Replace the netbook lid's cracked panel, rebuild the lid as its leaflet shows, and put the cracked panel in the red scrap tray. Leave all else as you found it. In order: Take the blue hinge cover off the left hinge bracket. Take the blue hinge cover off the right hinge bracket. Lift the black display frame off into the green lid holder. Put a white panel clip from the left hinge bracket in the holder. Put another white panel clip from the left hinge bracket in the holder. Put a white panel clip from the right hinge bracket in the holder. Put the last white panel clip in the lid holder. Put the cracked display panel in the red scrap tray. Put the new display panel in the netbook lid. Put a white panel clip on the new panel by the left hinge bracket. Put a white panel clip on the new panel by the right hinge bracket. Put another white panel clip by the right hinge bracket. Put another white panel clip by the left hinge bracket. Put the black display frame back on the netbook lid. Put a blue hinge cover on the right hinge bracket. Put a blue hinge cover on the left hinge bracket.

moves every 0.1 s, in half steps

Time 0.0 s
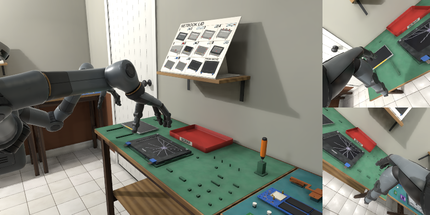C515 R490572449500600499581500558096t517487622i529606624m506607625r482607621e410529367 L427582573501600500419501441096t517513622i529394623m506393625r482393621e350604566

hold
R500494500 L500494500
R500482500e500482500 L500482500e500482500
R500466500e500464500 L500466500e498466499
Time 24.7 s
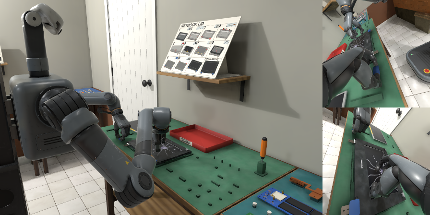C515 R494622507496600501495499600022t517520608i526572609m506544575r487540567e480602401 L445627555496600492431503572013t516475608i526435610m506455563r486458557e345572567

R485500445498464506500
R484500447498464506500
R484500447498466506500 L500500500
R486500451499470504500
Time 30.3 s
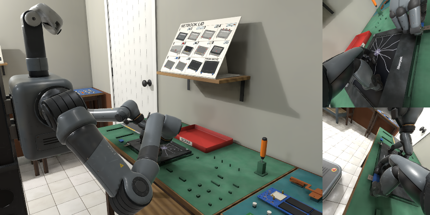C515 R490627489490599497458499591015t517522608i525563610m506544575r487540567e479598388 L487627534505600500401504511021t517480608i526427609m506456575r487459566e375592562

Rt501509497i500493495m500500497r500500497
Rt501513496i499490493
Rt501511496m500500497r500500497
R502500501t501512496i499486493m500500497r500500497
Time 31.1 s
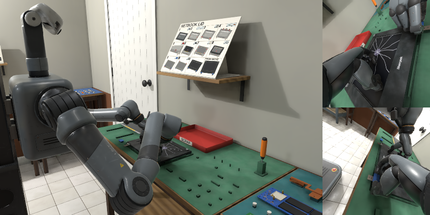C515 R490626488491599496458499591013t517525609i525564610m506544569r487540560e480598388 L487627534504600500401504511021t517480608i526427609m506456575r487459566e375592562

R503490500
R510488490
R519488474m500500497r500501498
R532492452e491492469
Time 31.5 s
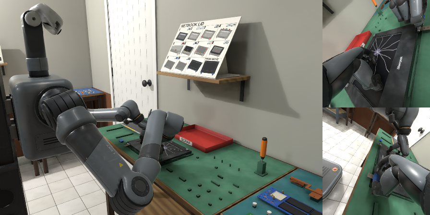C515 R492623484491599497458499591013t517525609i525564610m506544565r487541558e480597386 L487627534505600500401504511021t517480608i526427609m506456575r487459566e375592562

R541500436 Lt500501502
R541512436m500501498r500501499
R537524445
R523532468 L499516502
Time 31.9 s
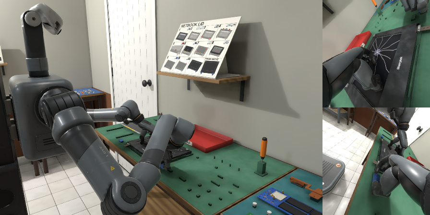C515 R501626471490599497458499591013t517525609i525564610m506545563r487542557e476595377 L487627534505600500401504511022t517480607i526427609m506456575r487459566e375593562

R509532491
R502520501
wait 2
Lt501500502
Rt501509496i499490495r500501500
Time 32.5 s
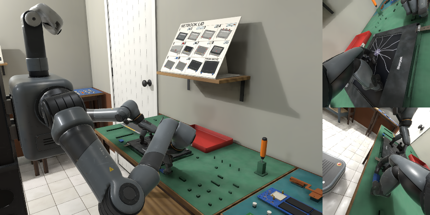C515 R501630471490599496458499591013t517525609i525564610m506545563r487542556e475595376 L487627534505600500401504511022t517480607i526427609m506456575r487459566e375593562

R502502501t501503499i500496499
R502504501t500499500i500501500r500499500
Rt500498500r500499500
Rt500497500i500502500
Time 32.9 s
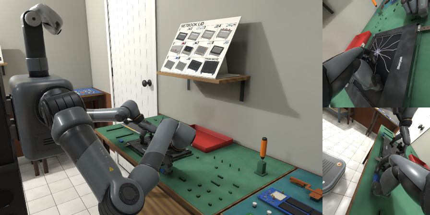C515 R501630471490599496458499591015t517524609i526565610m506545563r487542556e475595376 L487627534504600500401504511021t517480607i526427609m506456575r487459566e375593562

Rt500496500i500505500m500500501r500500501
R502498501t500493499i501509499m500499505r500499505
R503480502t501496499m500499508r500498506
R504462508t500499499m500499508r500498506
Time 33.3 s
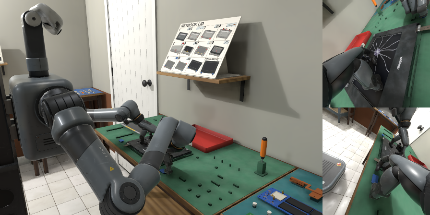C515 R501627471491599497458499591024t517518608i526573609m506544569r487540561e476595376 L487627534504600500401504511021t517480607i526427609m506456575r487459566e375593562

R514460532m500500506r500500505
R526468560t500501500m500500504r500500504
R534484583m500500503
R537496593
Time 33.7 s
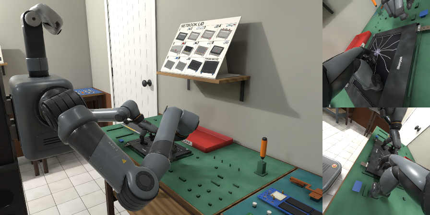C515 R506621485490599496458499591024t517519608i526574609m506544574r487540566e484594387 L487627534504600501401504511021t517480607i526427609m506456575r487459566e375593562

R537504593501500498500
R534510583
R524526556
R512540528
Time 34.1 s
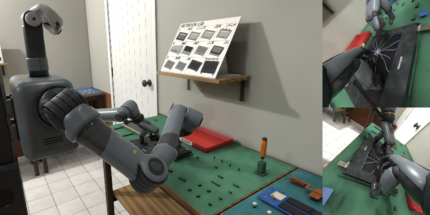C515 R512625500491599496457500590024t517519608i526574609m506544575r487540566e490593404 L487627535504600500401504511021t518480607i526427609m506456575r487459566e375592562

R506536509503500500500
R503524502
R502516501
R500510500
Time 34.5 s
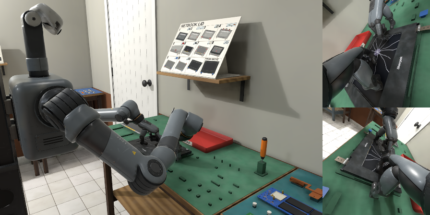C515 R512629501491600498457498590023t517519608i526573608m506544575r487540566e489594405 L487627534505600500401504511021t517480607i526427609m506456575r487459566e375592562

R501508498 Lt501501502
Lt501501501
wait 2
R504506498
R505506496
hold
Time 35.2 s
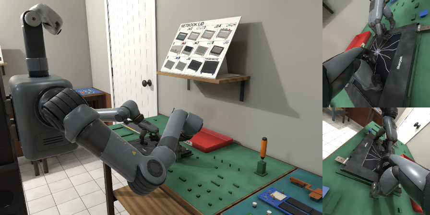C515 R512629501491600498457498590024t517519608i526574608m506544575r487540566e489594404 L487627534505600500401505511021t518480607i526427609m506456575r487459566e375593562

hold
Ri500500502
hold
Rt500503500i500498501
R502508497t500505500i499495500 L500518500
L500520500i500501500
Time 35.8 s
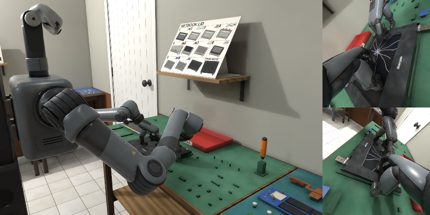C515 R512629500491600498457498590019t517522608i526571609m506544575r487540566e489594404 L487627534505600500401505511021t518480607i526427609m506456575r487459566e375593561

Ri499495500
Rt500499500i499495501
Rt500497500
Ri499496501 Lt500502502
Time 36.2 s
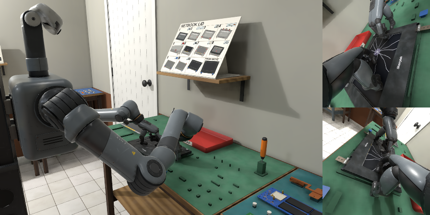C515 R512629500491600498457498590017t517521608i526566609m506544575r487540566e489594404 L487627534505600500401505511021t517479606i526428609m506456575r487459566e375593561

R504508498t501503499i500498499m500500499 L500520500
Ri500498499m500500498r500501498
Rt501505499i500497499m500500497
R504506498m500500497r500500498 L500520500
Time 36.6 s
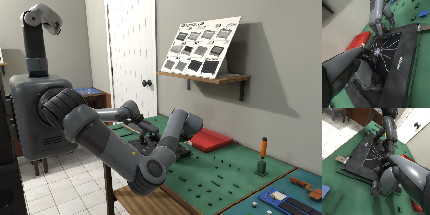C515 R512629500491600498457498590015t518524607i526566608m506544572r487541564e489594404 L487627534505600500401505511021t517480606i526428609m506456575r487459566e375593561

R504504498t500503499r500500498 Li500499500
R504500498i500496499
R503500500m500500499
R503500500
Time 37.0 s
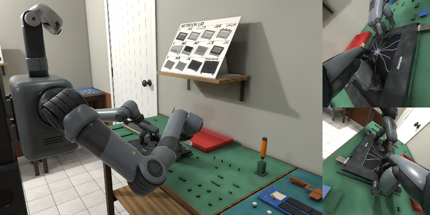C515 R513629500491600497457498590014t518525607i526567609m506544571r487541563e489594404 L487627534504600500401504511021t517480606i526428609m506456575r487459566e375593561

R502498501 L499520502
Li500499500
Lt501501502
Rt500503499i499493497m500500499r500500499
hold
Rt500505499i499492497m500500498r500501498
hold
R504500501t500506498i499490496m500500498r500501498
R504498501t501507497i499489495 Li500500501
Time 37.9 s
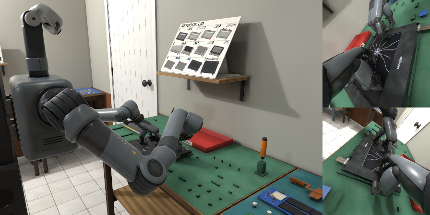C515 R512628500491600497457499590014t517525608i526566610m506544568r487542561e489594404 L487627534504600500401504511021t517480606i526427609m506456575r487459566e375593561

R503496500t501508497m500500498r500500498
Lt500498501i500503499m500500499r500500499
R503496500t501510497i499488494m500501498 Lt500496501i499505499m500500497r500500497
R503498502 Lt500495500
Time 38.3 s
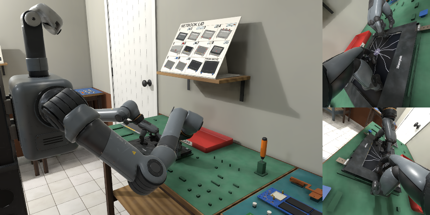C515 R512627500491600497457499590013t517525608i526566610m506544566r487542559e489594404 L487627534504600500401504511020t517479606i526429608m506456574r487459565e375593561

R503500502t501511496i499487493m500501498r500501499 Lt500501502i500498501m500500501r500500501
hold
L502518501
Lt500503503i500496501r500500501
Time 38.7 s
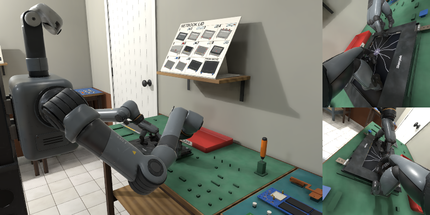C515 R513627500491600497457499590014t517525608i526566610m506545564r486543558e489594404 L487627534505600500401505511019t517479606i526429608m506456574r487459566e375593561

Ri499486493m500500499r500500499
Li500497501
Lt501503503
R503502500 Li500498501
Lt501503504
hold
Li500499501
Lt501503504i500500501
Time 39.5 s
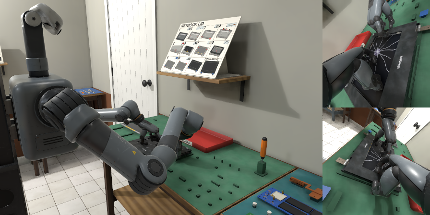C515 R513627500491600497457499590014t517525608i526566610m506545563r486543557e489594404 L487627534505600500401505511022t517480607i526426609m506456575r487460566e375593561

L497512500499504502500t500504504i500499501
L499494502497512500500
L497476508497522500500t500505503
L491462516497530500500i500501499
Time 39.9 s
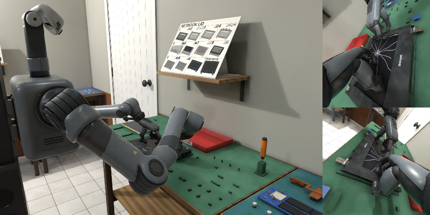C515 R513627500491600497457499590014t517525608i526566610m506545563r486542557e489594404 L487623535503600499403503523026t517483611i526425610m506456575r487460566e376590564

L486464527496534499500t500499498
L480480538494536501500t500498497
L480492545496536502500
L479498546496536502500
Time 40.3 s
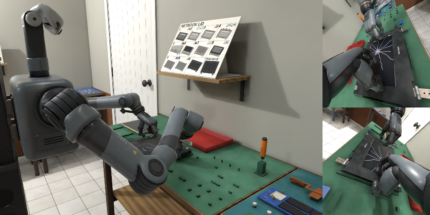C515 R513627500491600497457499590014t517525608i526566610m506545563r486543557e489594404 L483619544502600495413504549024t518482608i526426609m506456575r487460566e373581569

L477500545496536502500
L477500545496536502500t500499500
L481508540496532502500
L484520533497522500500
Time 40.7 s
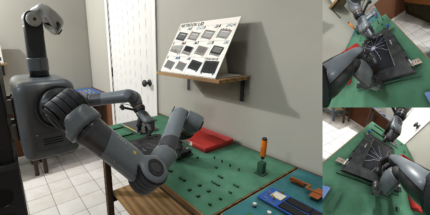C515 R513627500491600497457499590014t517525608i526566610m506545563r486543557e489594404 L478621553499600492427505569023t518481608i526426609m506456575r487460566e374577571

L490526520499512502500
L494522508
L500514500
L501510498
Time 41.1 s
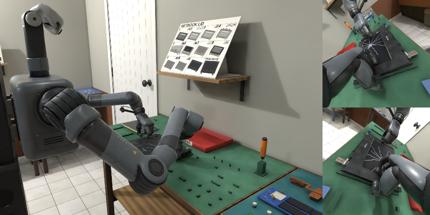C515 R513627500491600497457499590014t517525608i526566610m506545563r486543557e489594404 L477625555498600492430505571023t518481608i526426609m506456575r487460566e374578570

L500506500
hold
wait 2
Rt502510497i499486492 L501502498t500496500i500505500
hold
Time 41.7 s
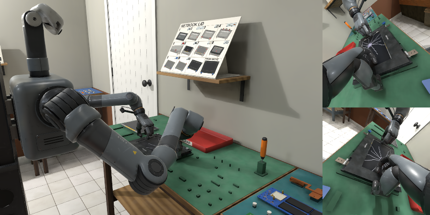C515 R513627500491600497457499590014t517525608i526566610m506545563r486543557e489594404 L477626555498600492430505571022t518480608i526427609m506456575r487460566e374579570

Lt500496500i500505500
L500500500t500497500i500505500
Li500505500
Lt500498500i500505500
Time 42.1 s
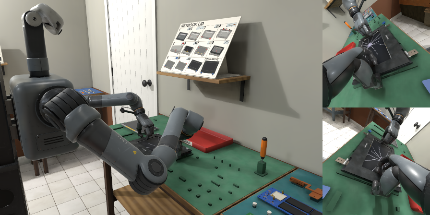C515 R513627500491600497457499590014t517525608i526566610m506545563r486543557e489594404 L477626555498600492430505571014t518476608i526434609m506456575r487460566e374579570

Lt500502500i500501500
Lt500497499i500504498m500500499r500500499
L500500500t500493497i499508495m500500497r500500497
R501496498 L499496502t501490496i499511494
R501492498 L500492500m500500497r500500497
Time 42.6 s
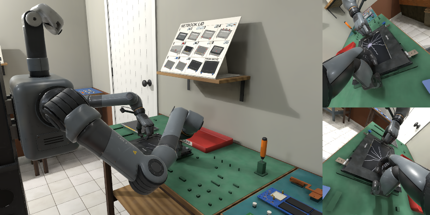C515 R513627500491600497457499590014t517525608i526566610m506545563r486543557e489594404 L477625555498600492430505571014t518475608i526434609m506456572r487460564e374579570

R501488498 L501488498t501489496i499513494m500500497r500500497
R505478494 L505478494m500500497
R514472483 L512472484m500500497r500500497
R532480462 L531480461m500500497r500500497
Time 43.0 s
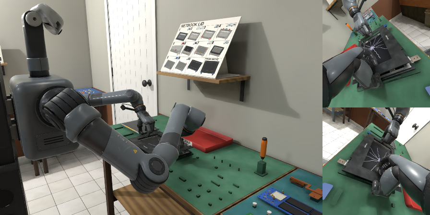C515 R515622498491600497457499590014t517525608i526566610m506545563r486543557e490592403 L479621552499600492429505571014t517475608i526434610m506456568r487459560e376578571

R552490439 L549490439
R563498427 L561496426m500500497r500499497
R566502422 L565498423
R566500422 L565500423
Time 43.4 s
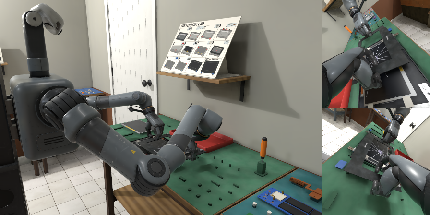C515 R529622481491600497457498590014t517525608i526566610m506545563r486543557e491589396 L493620536498600492430504571014t517475608i526434610m506456565r487459557e388580568

R566498422 L565500423m500499498r500499499
R566500422 L563500422
R566502422 L563500422
R566500422 L566500422
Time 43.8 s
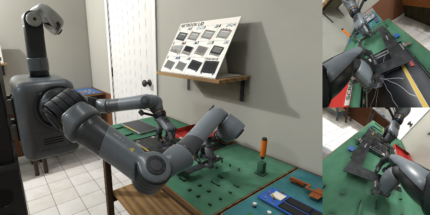C515 R543622464490600498457498590014t517525608i526566610m506545563r486543557e493585391 L507620519498600492430504571014t518475608i526434610m506455564r486458557e404582561

R566500422 L566500422
R566500422 L563500422
R566498422500500500500 L563498422500500500500
R563498422 L565498423
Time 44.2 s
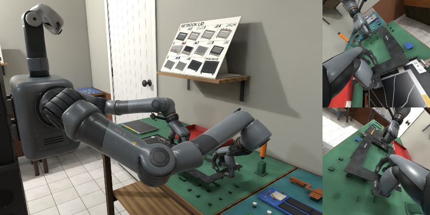C515 R558621447490599498457497590014t517525608i526566610m506545563r486543557e496579391 L522620501497600492430504571014t518475608i526434610m506455564r486458557e420580550

R562502424 L564502425
R557518435t503510497i499485491 L555518434501500498500
R545532448 L542532449
R524536470 L524538473
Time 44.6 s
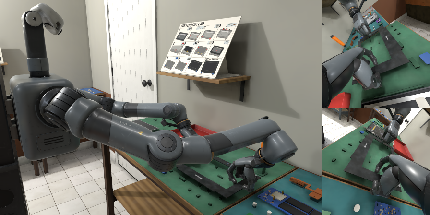C515 R568626433489599498457497590014t517525608i526566610m506545563r486543557e501572398 L533624488497600492430503571014t518475608i526434610m506455564r486458557e432577535

R509534491 L507536493
R500520500 L499524502
hold
hold
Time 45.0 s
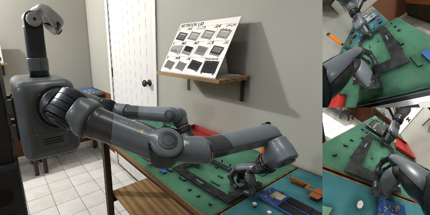C515 R569630433490599497457498590014t517525608i526566610m506545563r486543557e502572401 L533628488497600492430504571014t517475608i526434610m506455564r486458557e433578533

hold
hold
hold
R500502500t501505499i499492496 Lt501495498i500507497
Rt500501500i500499500 L500502500t500501500i500501500
